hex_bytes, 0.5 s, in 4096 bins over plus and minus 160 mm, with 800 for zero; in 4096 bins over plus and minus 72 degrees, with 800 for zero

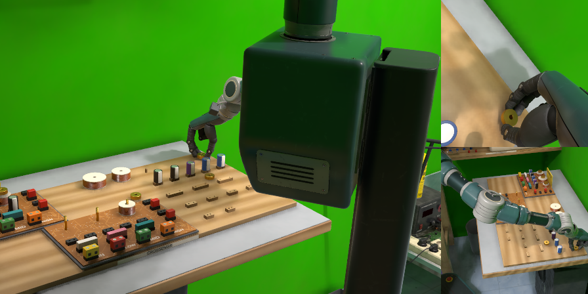R -22 676 1701, 0 100 0, -86 0 52, 19, tips 15 28 124, 24 63 125, 6 62 125, -10 42 57, -22 41 53. Base. Camera 705, 2 36 93, 100 -4 0

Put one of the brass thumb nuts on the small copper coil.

96A7D4560801802678F5A80280D7FB7FC7EF7FF8008008008068137F27FB80B7F4800800800
